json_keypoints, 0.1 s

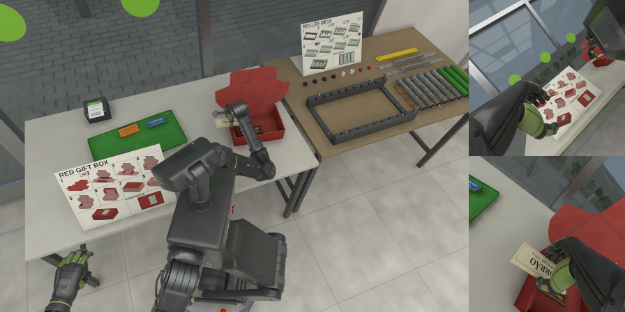R 33 -601 127, 1 -2 -100, 39 -92 2, 45, tips 14 17 124, 21 76 125, 4 77 126, -13 75 122, -28 72 109. L 355 218 283, 9 -61 -79, -10 78 -62, 51, tips 15 -14 124, 21 -79 125, 4 -80 125, -12 -80 122, -28 -82 109. Base. Camera -135 397 1319, 8 -55 -83, -99 -17 2
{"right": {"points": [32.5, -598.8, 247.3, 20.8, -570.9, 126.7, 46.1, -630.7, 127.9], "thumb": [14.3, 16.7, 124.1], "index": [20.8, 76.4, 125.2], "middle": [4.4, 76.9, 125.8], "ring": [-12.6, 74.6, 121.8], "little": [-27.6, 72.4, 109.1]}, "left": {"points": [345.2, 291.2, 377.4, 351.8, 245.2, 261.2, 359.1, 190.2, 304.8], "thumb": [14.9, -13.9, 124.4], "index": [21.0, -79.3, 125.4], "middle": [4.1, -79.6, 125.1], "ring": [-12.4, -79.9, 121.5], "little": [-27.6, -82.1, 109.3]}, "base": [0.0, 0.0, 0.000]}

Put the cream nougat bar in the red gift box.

{"right": {"points": [-24.3, -625.4, 250.7, -32.5, -604.2, 130.2, -13.6, -650.6, 131.2], "thumb": [16.3, 34.7, 121.1], "index": [20.2, 66.5, 124.0], "middle": [4.6, 70.7, 124.4], "ring": [-12.5, 73.5, 121.6], "little": [-27.6, 72.8, 109.1]}, "left": {"points": [345.3, 291.1, 377.5, 351.8, 245.3, 261.2, 359.2, 190.2, 304.8], "thumb": [14.8, -13.8, 124.2], "index": [21.0, -79.5, 125.5], "middle": [4.2, -79.9, 125.1], "ring": [-12.4, -80.1, 121.6], "little": [-27.7, -82.2, 109.3]}, "base": [-0.1, -0.1, 0.000]}
